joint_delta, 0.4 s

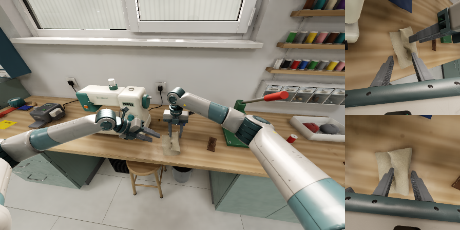R joints 77 6 -76 78 -106 99 -111, 639 51 58, -1 0 -100, 1 -100 0, 47. L joints 60 60 -66 124 76 -52 68, 572 163 94, 35 -60 -72, 0 -76 64, 50. Torso joints 629. Base. Camera 142 13 588, 79 9 -61, 11 -99 0

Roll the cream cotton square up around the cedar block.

R488499473490490469497469 L500500500499501500499500 B500500500
